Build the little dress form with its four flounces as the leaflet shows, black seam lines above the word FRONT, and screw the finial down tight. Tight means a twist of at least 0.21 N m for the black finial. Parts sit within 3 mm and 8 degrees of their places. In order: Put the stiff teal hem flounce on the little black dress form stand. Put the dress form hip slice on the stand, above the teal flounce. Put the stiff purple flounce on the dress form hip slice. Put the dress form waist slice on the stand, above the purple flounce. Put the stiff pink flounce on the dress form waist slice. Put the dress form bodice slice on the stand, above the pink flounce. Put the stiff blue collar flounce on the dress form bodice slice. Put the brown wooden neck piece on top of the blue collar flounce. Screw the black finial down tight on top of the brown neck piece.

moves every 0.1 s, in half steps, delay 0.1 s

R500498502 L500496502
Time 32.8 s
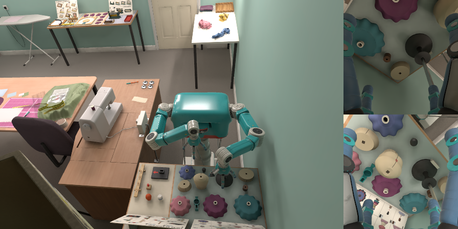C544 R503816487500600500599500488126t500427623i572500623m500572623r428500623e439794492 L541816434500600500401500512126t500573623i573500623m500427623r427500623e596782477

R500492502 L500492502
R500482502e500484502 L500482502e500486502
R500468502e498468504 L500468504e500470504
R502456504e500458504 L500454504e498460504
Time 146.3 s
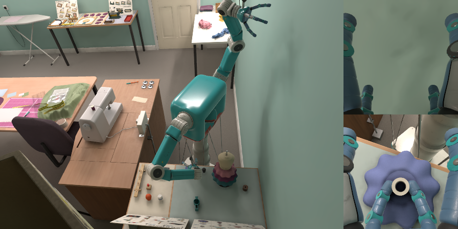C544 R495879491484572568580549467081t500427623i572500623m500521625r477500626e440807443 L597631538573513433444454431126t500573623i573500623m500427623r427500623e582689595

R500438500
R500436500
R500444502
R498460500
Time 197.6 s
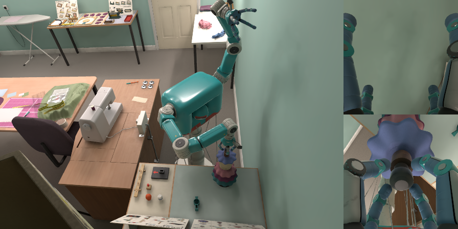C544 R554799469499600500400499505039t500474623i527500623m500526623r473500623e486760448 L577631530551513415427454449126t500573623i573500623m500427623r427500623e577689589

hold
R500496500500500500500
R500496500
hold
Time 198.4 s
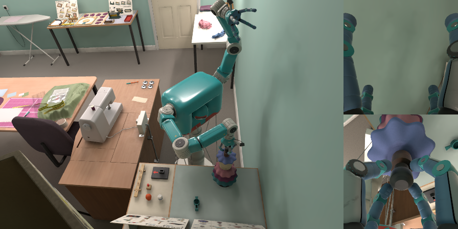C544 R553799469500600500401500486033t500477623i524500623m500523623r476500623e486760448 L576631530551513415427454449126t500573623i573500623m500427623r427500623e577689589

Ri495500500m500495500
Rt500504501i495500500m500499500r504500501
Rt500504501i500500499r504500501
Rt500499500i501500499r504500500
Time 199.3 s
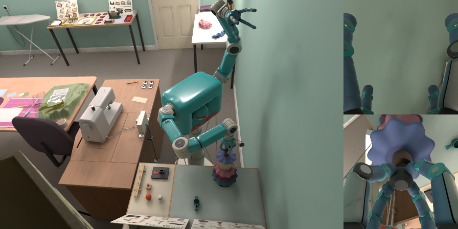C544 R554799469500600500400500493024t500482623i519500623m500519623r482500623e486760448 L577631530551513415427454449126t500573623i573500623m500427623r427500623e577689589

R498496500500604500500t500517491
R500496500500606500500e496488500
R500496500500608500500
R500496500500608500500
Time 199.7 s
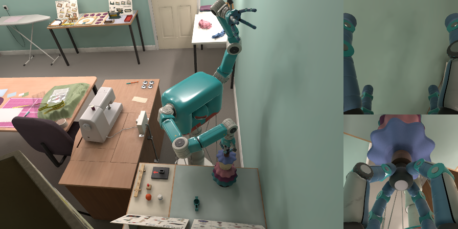C544 R554799469500600500421500562023t500482623i519500623m500519623r482500623e485758448 L577631530551513415427454449126t500573623i573500623m500427623r427500623e578688589

R500496500500606500500
R500496502500606500500e500486502
R500496502500606500500t500519489i472500483m500472483r526500484
R500496502500606500500t500518490i474500485m500474485r524500486
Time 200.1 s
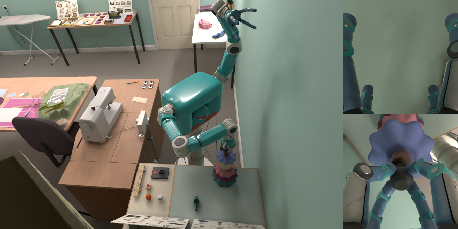C544 R553799469500600500488500599023t500482623i519500623m500519623r482500623e485756448 L577631530551513415427454449126t500573623i573500623m500427623r427500623e578688589

R500496502500606500500t500519489i472500483m500472483r526500484
R500496502500606500500t500518490i474500485m501474484r524500485
R500496502500608500500t500520488i471500482m501471482r527500483
R500496502500608500500t500522486i468500479m501468479r530500480e498484502
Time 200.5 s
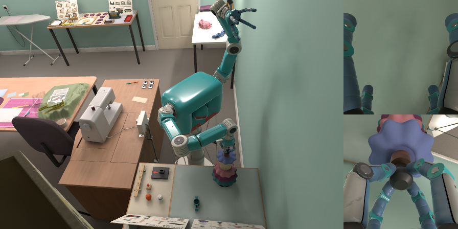C544 R553799469500600500562500578023t500482623i519500623m500519623r482500622e485755448 L576631530551513415427454449126t500573623i573500623m500427623r427500623e577689589

R500496502500606500500t500523485i467500477m501467477r531500478
R500496502500606500500m501467477
R500496500500606500500t500521487i470500480m501470480r528500481
R502496500500608500500t500523486i467500478m501467478r531500479
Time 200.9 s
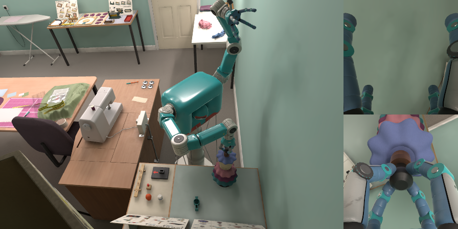C544 R553799469500600500599500511023t500483623i518500623m500519623r482500622e484753449 L576631530551513415427454449126t500573623i573500623m500427623r427500623e577688589

R502496500500608500500e500482504
R500496500500606500500
R500496500498606500500
R500496500498608500500
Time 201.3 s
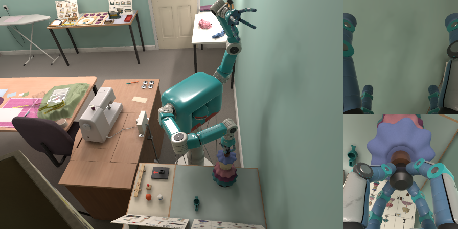C544 R553799469500600500578500438023t500483623i518500623m500519623r482500622e484750449 L576631530551513415427454449126t500573623i573500623m500427623r427500623e577689589

R500496500500608500500
R500496500500606500500
R500496500500606500500e498484504
R500496500500606500500
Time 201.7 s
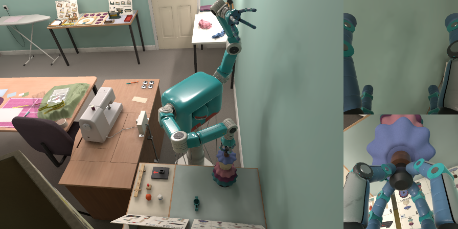C544 R553799469500600500511500401023t500483623i518500623m500519623r482500622e484748449 L576631530551513415427454449126t500573623i573500623m500427623r427500623e577689589

R500496500500608500500
R500496498500608500500
R500496500500606500500e498482504
R498496500500582500500
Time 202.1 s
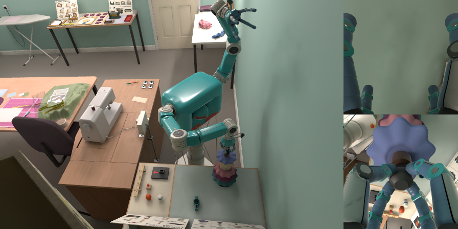C544 R553799469500600500437500423023t500483623i518500623m500519623r482500622e483745450 L576631530551513415427454449126t500573623i573500623m500427623r427500623e577689589

R498496500500542500500
hold
Rm501467477r531500478
hold
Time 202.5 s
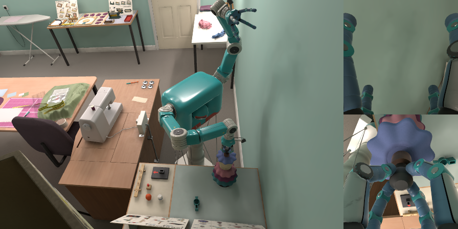C544 R553799469500600500413500451023t500483623i518500623m500519623r482500622e483743451 L577631530551513415427454449126t500573623i573500623m500427623r427500623e578688589

Rt500512494i482500491m501482491r517500491
Rt500499500i499500500m500499500r501500500
Rt500499500i501500500m500501500r499500500
Rt500498500i502500500m500502500r498500500
R500498500t500497499i503500499m500503499r497500499
Rt500494500i506500500m500506500r494500500
Rt500494500r494500500
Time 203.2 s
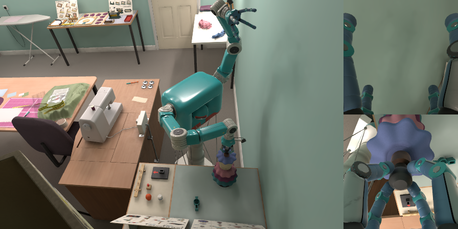C544 R553799469500600500413500451029t500479623i521500623m500521623r478500623e483743451 L577631530551513415427454449126t500573623i573500623m500427623r427500623e578688589

Rr496500500
hold
Ri501500500
R498496502500478500500
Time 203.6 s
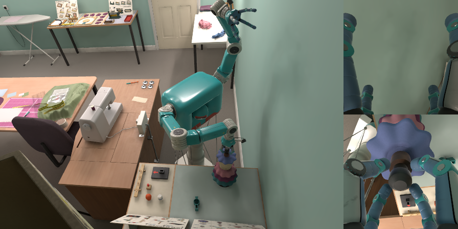C544 R554799469500600500413500451040t500473623i526500623m500526623r473500623e483743451 L577631530551513415427454449126t500573623i573500623m500427623r427500623e578688589

R498496502500436500500
R500496502500404500500
R500496500500394500500
R500496500500394500500e500510498
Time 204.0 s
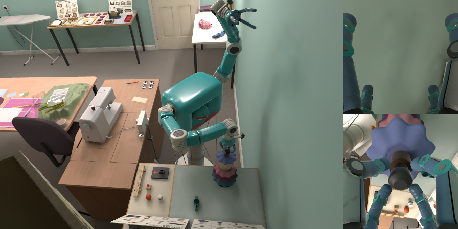C544 R553799469500600500447500415040t500473623i526500623m500527623r473500623e484745450 L576631530551513415427454449126t500573623i573500623m500427623r427500623e578688589

R498498502500394500500
R498496502500394500500
R498496502500394498500
R500496500500394500500
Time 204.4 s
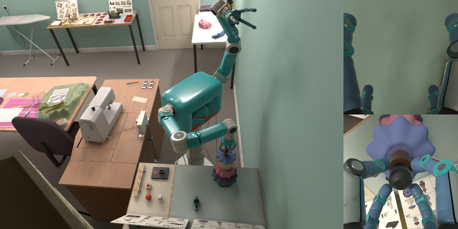C544 R553799469500600500523500403040t500473623i526500623m500527623r473500623e484748450 L577631530551513415427454449126t500573623i573500623m500427623r427500623e577689589

R500496500500394500500e500508498
R500496502500394500500
R498496502500394500500
R498498502500394500500
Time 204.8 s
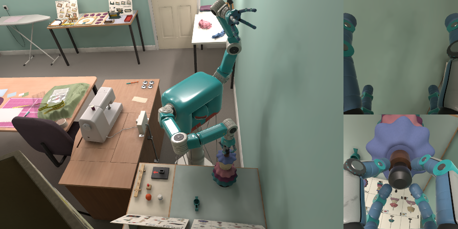C544 R553799469500600500585500448040t500473623i526500623m500527623r473500623e484750449 L577631530551513415427454449126t500573623i573500623m500427623r427500623e577689589

R500496500500392500500e500510498
R500496502500392500500
R500496502500394500500
R498498502500394500500
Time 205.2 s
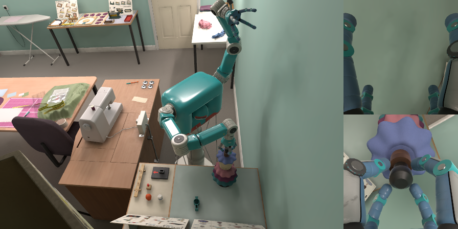C544 R553799469500600500597500524040t500473623i526500623m500527623r473500623e484753449 L577631530551513415427454449126t500573623i573500623m500427623r427500623e577689589

R498496502500394500500e502504500
R500496502500394500500
R500496500500394500500
R498498500500394500500
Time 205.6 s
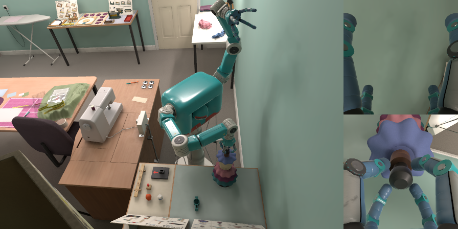C544 R554799469500600501552500585040t500473623i526500623m500527623r473500623e485755448 L577631530551513415427454449126t500573623i573500623m500427623r427500623e577689589

R498496500500394498500
R500496502500394498500e502504500
R500496502500394500500
R500496502498394500500
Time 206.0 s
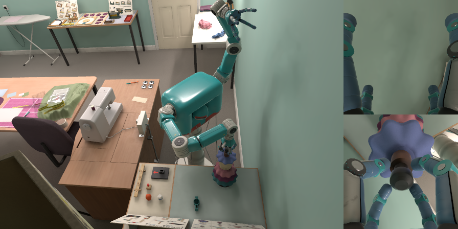C544 R554799469500600500476500597040t500473623i526500623m500527623r473500623e485757448 L576631530551513415427454449126t500573623i573500623m500427623r427500623e577689589

R498498500500392500500
R498498502500392500500
R498496502500394500500e500502500
R500496502500394500500
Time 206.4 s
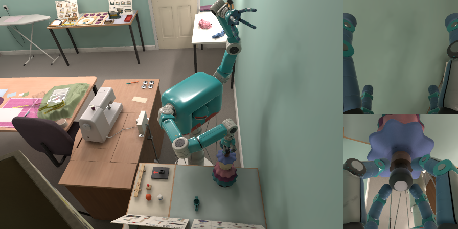C544 R553799469500600500414500551040t500473623i526500623m500527623r473500623e486759448 L576631530551513415427454449126t500573623i573500623m500427623r427500623e577689589

R500496502500394500500
R498498502500418500500
R498496500500460498500
hold
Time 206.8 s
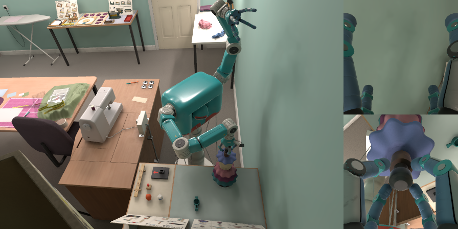C544 R553799469500600500401500488040t500473623i526500623m500527623r473500623e486760448 L577631530551513415427454449126t500573623i573500623m500427623r427500623e577689589

R500496500500498500500
hold
hold
Rt500505500i495500500m500495500r504500500
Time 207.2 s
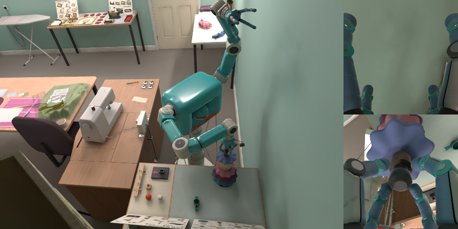C544 R554799469500600500401500486040t500473623i526500623m500527623r473500623e486760448 L577631530551513415427454449126t500573623i573500623m500427623r427500623e577689589

R498496502
Ri495500500m500494500
Rt500505500i495500500m500494500r504500500
Ri495500500m500494500r504500500
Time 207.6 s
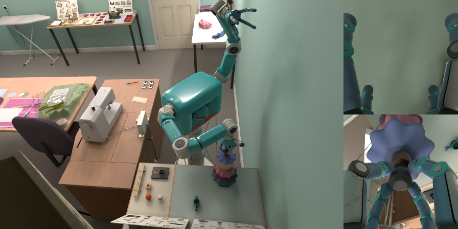C544 R553799469500600500401500486030t500478623i522500623m500522623r477500623e486760448 L577631530551513415427454449126t500573623i573500623m500427623r427500623e577689589

Rt500505500i495500500m500499499r504500500
Rt500499500i497500500r504500500
Rt500509496i487500494m500485493r512500495
Rt500518491i475500485m500472485r524500487
Rt500524485i467500475m500465476r532500477
Ri468500477m500466477r531500478
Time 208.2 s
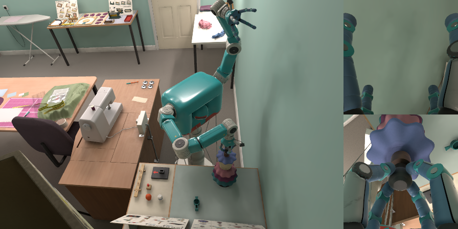C544 R553799469500600500401500486023t500482623i518500623m500518623r481500623e486760448 L576631530551513415427454449126t500573623i573500623m500427623r427500623e577689589

Rr531500479
R500496502500526500500
R500496502500570500500t500522486
R500496502500600500500e496488500
R500496502500610500500
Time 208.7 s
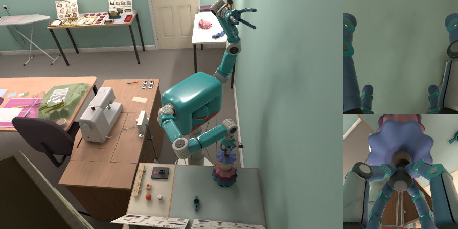C544 R553799469500600500400500510023t500482622i517500622m500518623r481500622e486760448 L576631530551513415427454449126t500573623i573500623m500427623r427500623e577689589

R500496502500612500500
R500496502500612500500 L500498502
R500496502500612500500
R500496502500612500500e496488500
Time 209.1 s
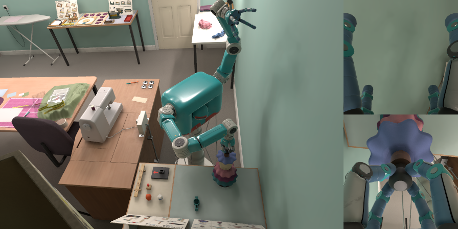C544 R553799469500600500439500579023t500482622i517500623m500518623r481500622e485758448 L576631530551513415427454449126t500573623i573500623m500427623r427500623e577689589

R500496502500612500500
R500496500498612500500
R500496500498612500500
R502496500500612500500e498486502
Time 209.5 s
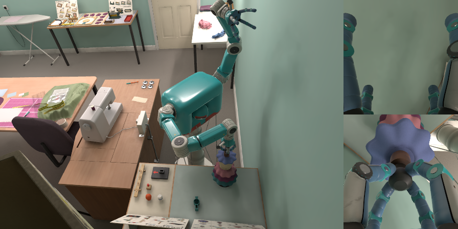C544 R553799469500600500517500599023t500482622i517500623m500518623r481500622e485756448 L576631530551513415427454449126t500573623i573500623m500427623r427500623e578688589

R502496500500614500500
R500496500500612500500
R500496500500612500500
R500496500500614500500
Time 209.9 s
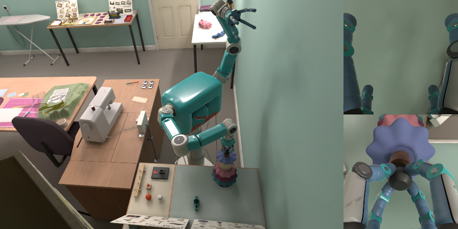C544 R553799469500600500578500562023t500482622i517500623m500518623r481500622e484754448 L576631530551513415427454449126t500573623i573500623m500427623r427500623e577689589

R500496498500612500500e498486502
R500496498500612500500m500467478
R500496498500612500500
R500496498500612500500
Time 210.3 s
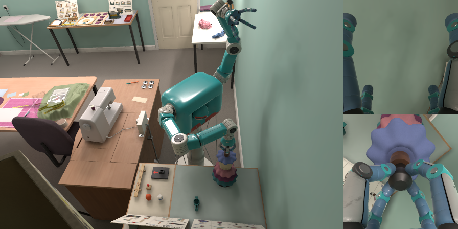C544 R553799469500600500599500485023t500482622i517500623m500518623r481500622e484752449 L576631530551513415427454449126t500573623i573500623m500427623r427500623e577689589

R500496498500612500500e496484502
R498496498500612500500
R498496500500612500500
R498496498500614500500
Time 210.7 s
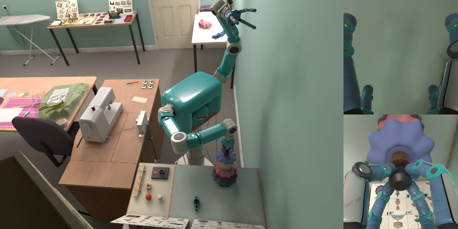C544 R553799469500600500547500412023t500482622i517500623m500518623r481500622e484749449 L577631530551513415427454449126t500573623i573500623m500427623r427500623e578689589

R498496498500612500500
R498496500500612500500e500480506
R498496500500612500500
R498496500500612500500
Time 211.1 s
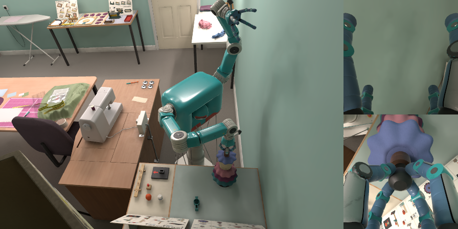C544 R554799469500600500466500406023t500482622i517500622m500518623r481500622e483746450 L577631530551513415427454449126t500573623i573500623m500427623r427500623e577689589

R498496500500588500500
R498496502500544500500
hold
hold
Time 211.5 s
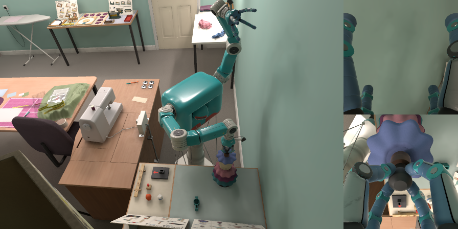C544 R553799469500600500419500442023t500482622i517500622m500518623r481500622e483744450 L577631530551513415427454449126t500573623i573500623m500427623r427500623e577689589

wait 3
Rm500468479r531500479
R496496502
hold
hold
Rt500518490i475500484m500475485r525500485
Rt500506497i491500496m500491496r509500496
Rt500499500i501500500m500501500r499500500
Rt500498500i502500500m500502500r498500500
R498496502t500497500i502500500m500503500r497500500
Rt500497500i503500500m500504500r496500500
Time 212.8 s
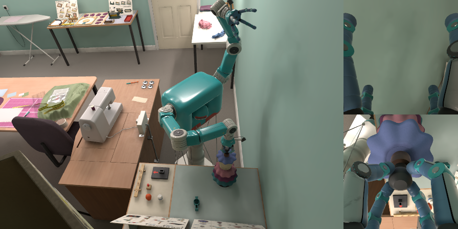C544 R553799469500600500419500442027t500480623i520500623m500520623r479500623e483744450 L577631530551513415427454449126t500573623i573500623m500427623r427500623e577689589

R498496502t500495500i507500500m500506500r495500500
hold
Ri504500500
Rr499500501
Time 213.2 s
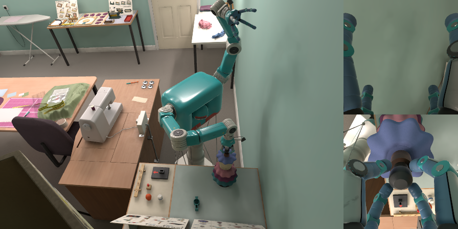C544 R553799469500600500419500442037t500475623i525500623m500525623r475500622e483744450 L577631530551513415427454449126t500573623i573500623m500427623r427500623e577689589

R500496502500492500500
R500496502500454500500
R498496502500414500500
R498496500500392500500e500512496
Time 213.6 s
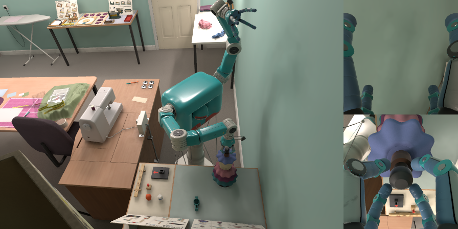C544 R553799469500600500428500431039t500474623i527500623m500527623r473500623e483745450 L577631530551513415427454449126t500573623i573500623m500427623r427500623e577689589

R500496500500388500500
R500496502500388500500
R498496502500388500500
R498496502500388500500e500508498
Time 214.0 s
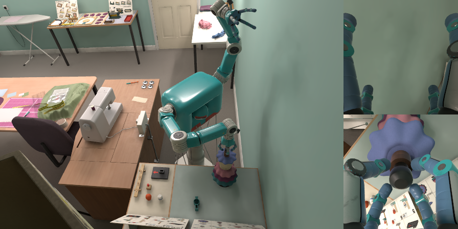C544 R553799469500600500500500400039t500474623i527500623m500527623r474500623e483748449 L576631530551513415427454449126t500573623i573500623m500427623r427500623e577689589

R500496500500388500500
R500496500500388500500
R500496500500388500500
R498496502500388500500
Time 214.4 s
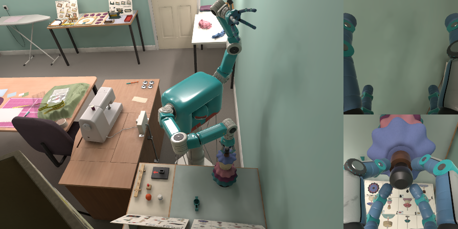C544 R553799469500600500574500432039t500474623i527500623m500527623r474500623e484750449 L577631530551513415427454449126t500573623i573500623m500427623r427500623e577689589

R498496502500388500500e504506500
R500496502500388500500
R500494502500388500500
R498496502500388500500
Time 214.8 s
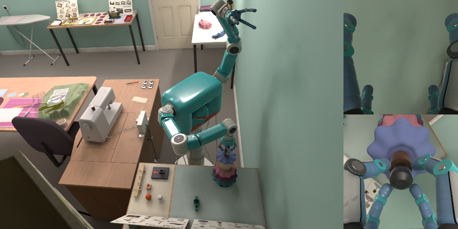C544 R553799469500600500600500508039t500474623i527500623m500527623r474500623e484753448 L577631530551513415427454449126t500573623i573500623m500427623r427500623e577689589

R498496500500388500500
R500496500500388500500e502504500
R500494500500388498500
R500494502500388498500
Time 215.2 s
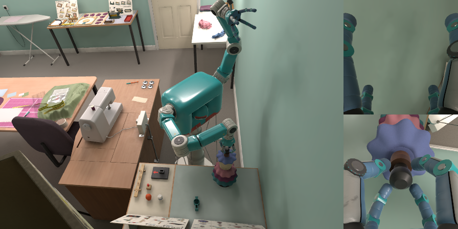C544 R553799469500600500561500579039t500474623i527500623m500527623r474500623e485755448 L576631530551513415427454449126t500573623i573500623m500427623r427500623e577689589

R498496502500388500500
R498496502500388500500
R500494502498388500500
R500496502498388500500e500502500
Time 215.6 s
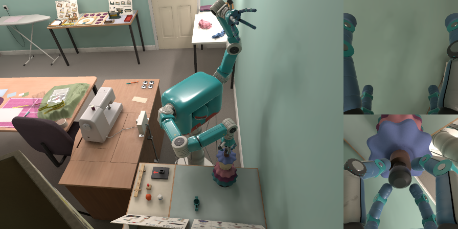C544 R553798469500600501483499599039t500474623i527500623m500527623r474500623e485757448 L577631530551513415427454449126t500573623i573500623m500427623r427500623e577689589

R498496502500388500500
R498496500500388500500
R500496500500388500500
R500496502500388500500
